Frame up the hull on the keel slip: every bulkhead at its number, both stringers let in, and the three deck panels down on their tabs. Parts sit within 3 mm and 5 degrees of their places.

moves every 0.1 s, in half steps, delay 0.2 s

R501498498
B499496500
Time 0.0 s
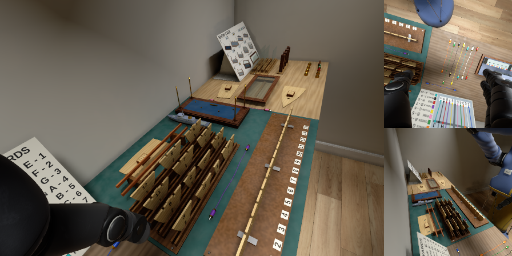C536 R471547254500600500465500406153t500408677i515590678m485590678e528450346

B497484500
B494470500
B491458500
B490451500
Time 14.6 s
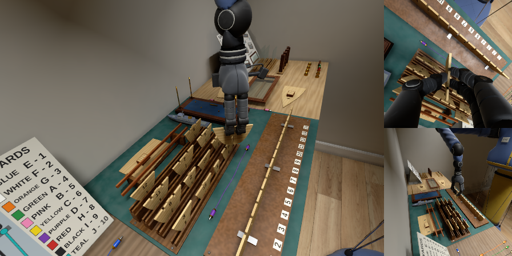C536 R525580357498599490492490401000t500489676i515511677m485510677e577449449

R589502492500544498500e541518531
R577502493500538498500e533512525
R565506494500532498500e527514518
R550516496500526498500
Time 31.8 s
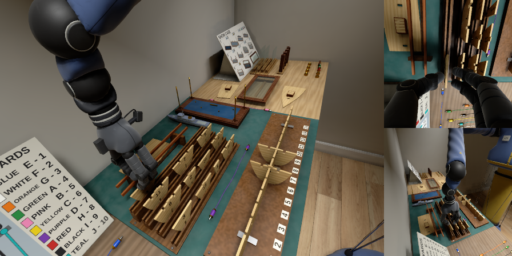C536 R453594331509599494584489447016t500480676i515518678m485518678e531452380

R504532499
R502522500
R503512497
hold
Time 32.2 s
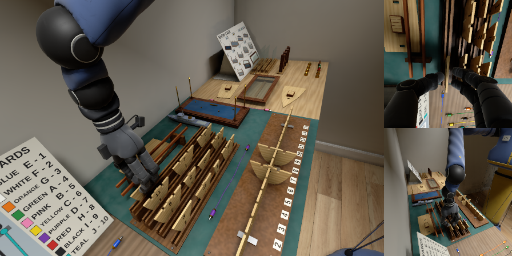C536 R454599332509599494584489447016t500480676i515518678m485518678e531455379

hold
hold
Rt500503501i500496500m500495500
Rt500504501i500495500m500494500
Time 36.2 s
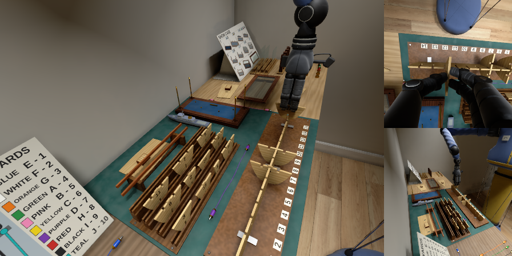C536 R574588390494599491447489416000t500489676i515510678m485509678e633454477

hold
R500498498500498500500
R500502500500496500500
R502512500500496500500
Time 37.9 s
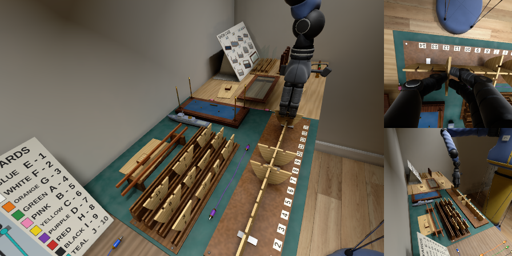C536 R574595391494599490449488415000t500489676i515510678m485509678e634458477

R499518496
R501512498
hold
R501498498
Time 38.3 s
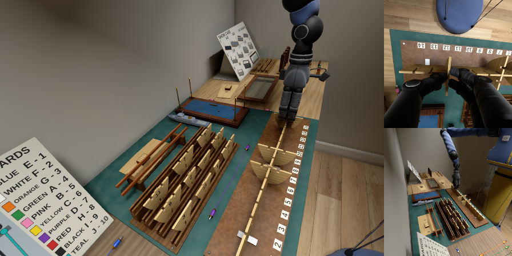C536 R574599390494599490449488415000t500489676i515510678m485509678e632460477

hold
Rt500519491i500484492m500483492
Rt500506498i500494498m500494498
Rt500499500i500501500m500501500
Rt500498500i500502500m500502500
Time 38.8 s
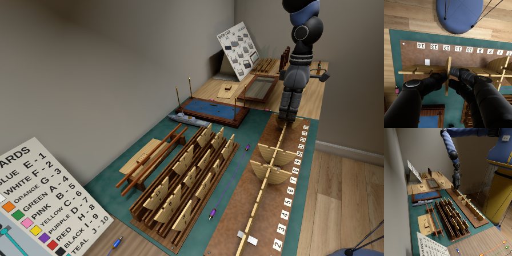C536 R574599390494599490449488415000t500489676i515510678m485510678e632460477

Rt500497500i500503500m500503500
Rt500496500i500504500m500503500
Rt500492500i500506499m500507499
Rt500491501i500504500
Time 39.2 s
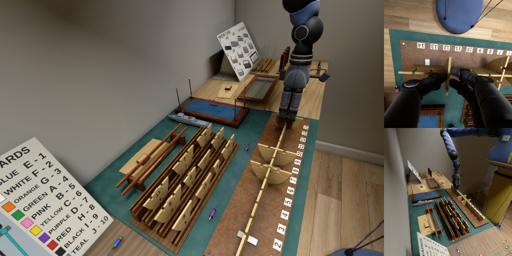C536 R574599390494599490449488415004t500487676i515513678m485513679e632460477

Rt500491501i500503500m500504499
Rt500492501
R501496498t500493501
R500480498500498500500
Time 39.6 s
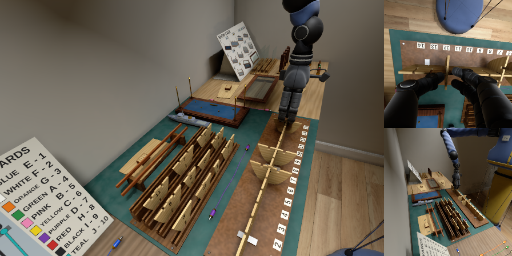C536 R574599390494599490449488415017t500479676i515518678m485518678e632460477

R491462496500494500500t500497501
R467460485500482500500t500503500
R439470472500466500500t500505500
R410484463502454500500t500505500e398484470
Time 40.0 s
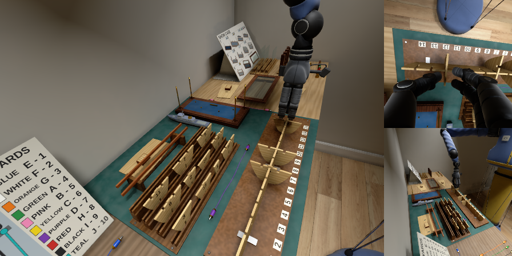C536 R572594390494599490452488413022t500474677i515518678m485518678e633458477

R392494457502448500500e375486455
R383496451502446500500e374490449
R383498451500444500500e381492443
R383496451500444500500e383492436
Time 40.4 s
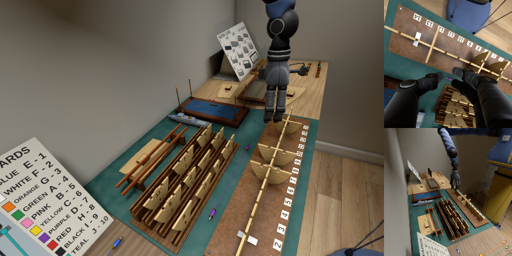C536 R549592381499599489489489401016t500480677i515518678m485518678e606454467

R383496451500442502500e386490430
R381496452500442502500e388488423
R383496453502444501500
R387496454502446501500
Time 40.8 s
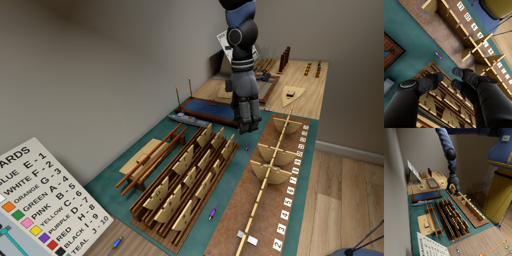C536 R527592372503599489526488404016t500480677i515518678m485519678e587452456

R394496454500448502500
R401496459500454502500e419488417
R411496465500458502500
R420496468501462504500
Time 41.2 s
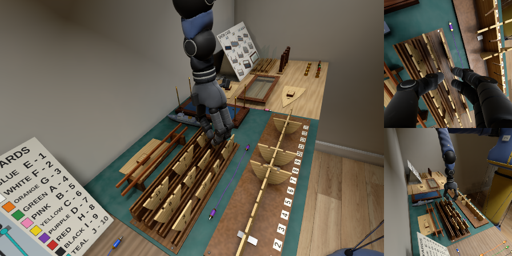C536 R504592363507599491561488421016t500480677i515518678m485519678e565450438

R431498472501468504500
R444500475500474502500
R456502480502478501500
R469506485502486501500
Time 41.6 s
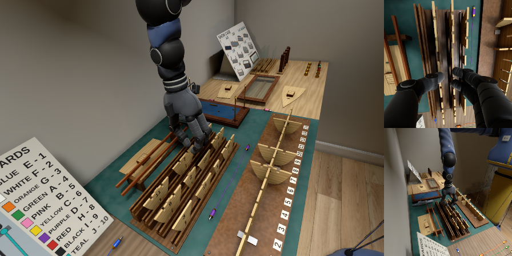C536 R487592357509599493579489440016t500480677i515518678m485519678e552448423

R481510490500494502500
R493508496
hold
hold
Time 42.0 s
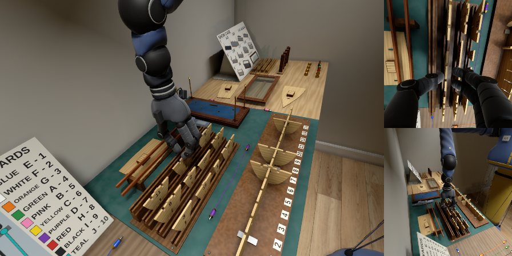C536 R481594354509599494584489447016t500480677i515518678m485519678e547449415

hold
R503508497
R503518497
R504526499
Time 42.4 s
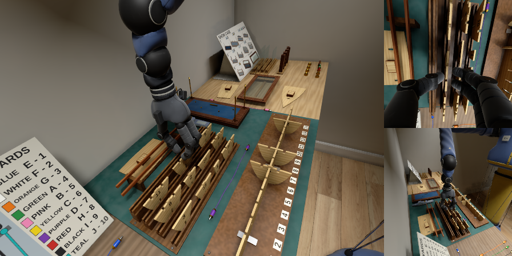C536 R481594354509599494584490447016t500480677i515518678m485519678e547449415

R502526500
R503522497
R503514497
R501506498e494504491
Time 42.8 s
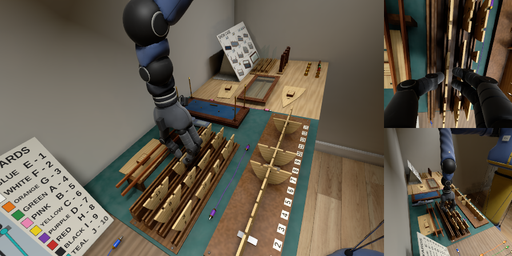C536 R481600354509599494584489447016t500480677i515518678m485519678e547453414

Re494500491
hold
hold
hold
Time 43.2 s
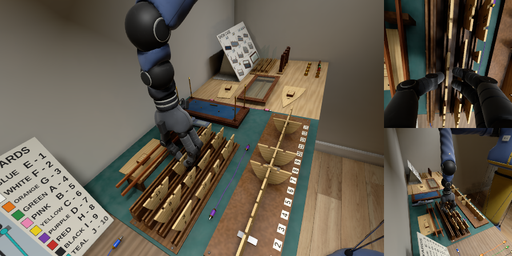C536 R481602354509599494584490447016t500480677i515518678m485519678e546453413

hold
Rt500505500i500495500m500496500
hold
Rt500505500i500495500m500496500
Rt500505500i500495500m500496500
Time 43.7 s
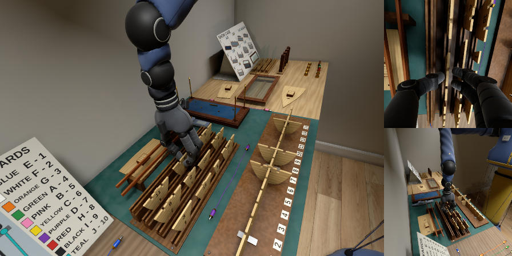C536 R481602354509599494584490447012t500482677i515517678m485517678e546453413

Rt500505500i500495500m500496500
Rt500505500i500495500m500496500
Rt500499500i500500499m500496500
Rt500506498i500495498m500497499
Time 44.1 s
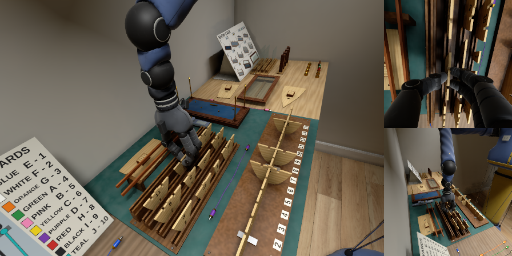C536 R481602354509599494584490447003t500487677i515512679m485513678e546453413

Rt500516492i500488494m500490495
Rt500525487i500481492m500484492
R501486498t500526485i500479490m500481491
R501464498t500525486
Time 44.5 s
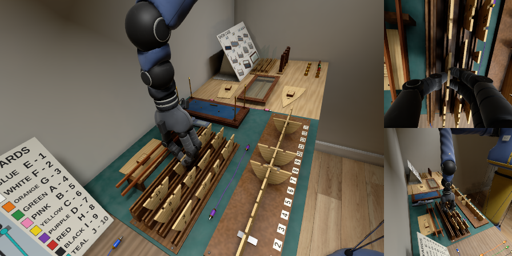C536 R481602354509599494584490447000t500489676i515511678m485511678e546453413

R503440497500510500500
R505422497500526500500t500524487
R524426496500542500500
R556444492500554498500
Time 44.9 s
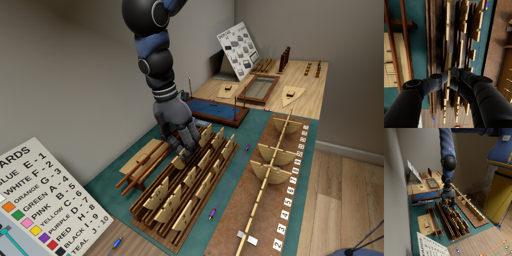C536 R482593354508599494581490443000t500490676i515511678m485511677e547449415

R584470489500560498500
R596486486500560498500e551518564
R601498485500560498500e547520556
R599500483500560498500
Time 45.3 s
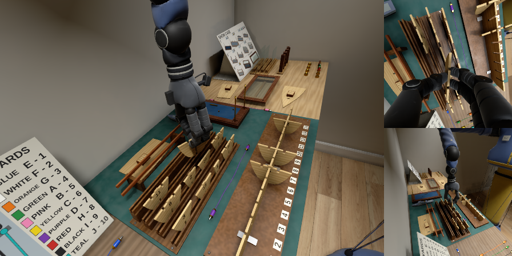C536 R494583353505600491553490416000t500490676i515511678m485511677e556447428

R599500485500562498500
R600498487500562498500
R602498487500560498500e548526544
R599500485500558500500e545522540
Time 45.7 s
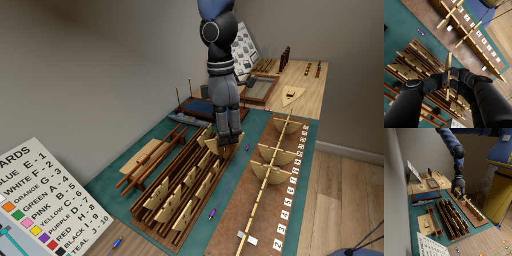C536 R518583351500600490505490401000t500490676i515511678m485511677e569453442

R593500485500556500500e539522533
R583500487500552498500e533522527
R572500490500544498500e528518522
R560504491500536498500e523516519
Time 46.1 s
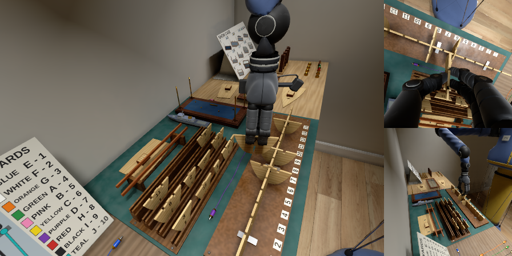C536 R535584349496599491469490406000t500490676i515511678m485511677e576456448

R544508493500526498500
R527514493
R514512497
R505506497
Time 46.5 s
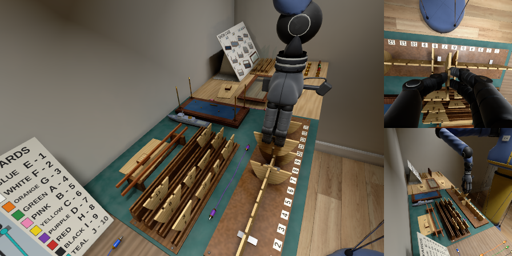C536 R547586348494599491447490416000t500490676i515511678m485511677e580461451

R503500497500500500500
hold
hold
hold
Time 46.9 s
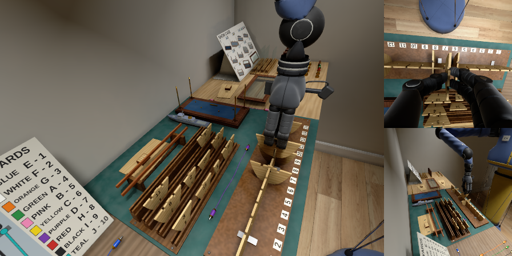C536 R547587348494599491447490416000t500490676i515511678m485511677e580462451

R500498500498502500500
R500502502497502503500
R500510502
R502518500
R500524498
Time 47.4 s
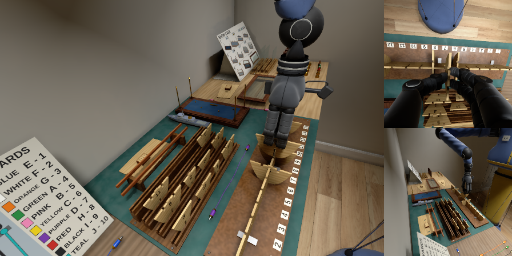C536 R547587348494599490447488416000t500490676i515511678m485511677e582462452

R499528496
R501526496
R501522498
hold
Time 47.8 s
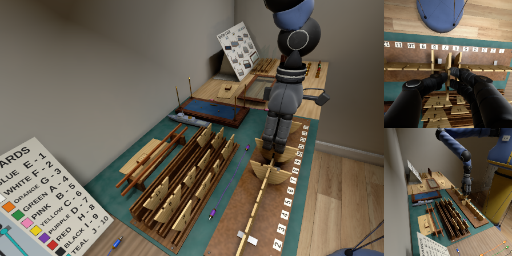C536 R547592348493599490447488416000t500490676i515511678m485511677e583466452

R501502498
R501498498m500481490
hold
hold
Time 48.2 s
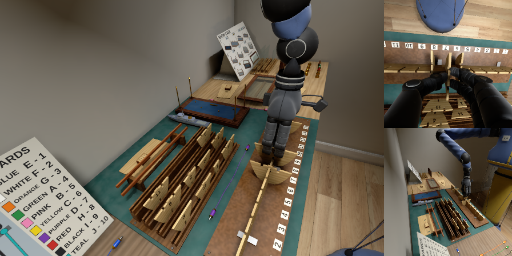C536 R547596348493599490447488416000t500490676i515511678m485511677e583469452

hold
R501500498
R501504498e503498503
R501506498
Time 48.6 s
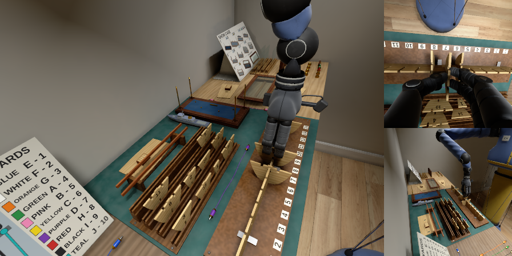C536 R547596348493599490447488416000t500490676i515511678m485511677e583469452

R500508498
R501510498
hold
hold
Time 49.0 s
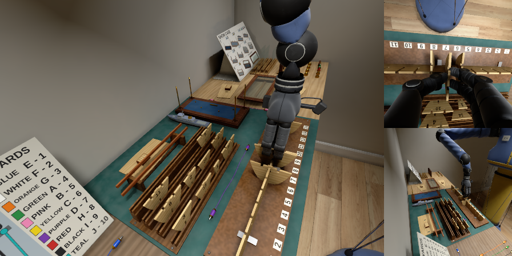C536 R547597348493599490447488416000t500490676i515510677m485511677e583469451

R501492498
R501474498
R501460498
R501452496
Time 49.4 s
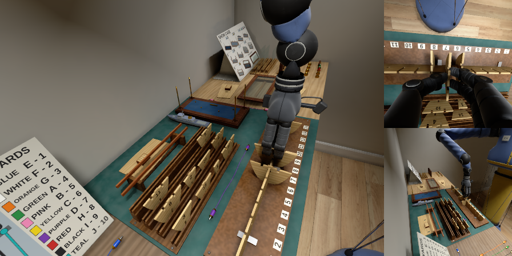C536 R547596348493599490447488416000t500490676i515511678m485511677e583469452

R501458496
R501470498
R501484498
Re503492503
